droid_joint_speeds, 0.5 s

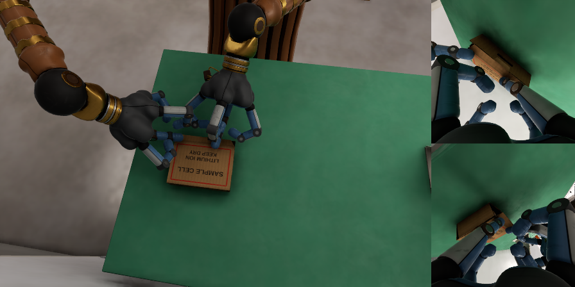R joints 61 57 -109 93 93 -62 -79, 570 -143 73, -15 59 -79, -24 75 61, 24, tips 0 -9 183, 34 0 133, 0 35 132, -34 0 132. L joints -19 -11 -19 109 -28 -54 34, 572 -49 63, 75 -14 -65, -64 10 -76, 15, tips 0 1 179, 34 0 132, 0 -34 132, -34 0 132. Torso joints 518. Base. Camera 832 14 708, -37 -9 -93, -15 99 -3

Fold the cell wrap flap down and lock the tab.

[0.00, 0.02, -0.01, 0.01, 0.02, 0.01, 0.00, 0.92, 0.000, 0.017, -0.009, 0.000, 0.000, 0.000, 0.000, 0.000, 0.000, 0.000, 0.000, 0.000, -0.01, -0.02, -0.01, 0.01, -0.02, 0.00, 0.02, 0.92, 0.000, 0.000, 0.000, 0.000, 0.000, 0.000, 0.000, 0.000, 0.000, 0.000, 0.000, 0.000, 0.003, 0.000, 0.000, 0.000]
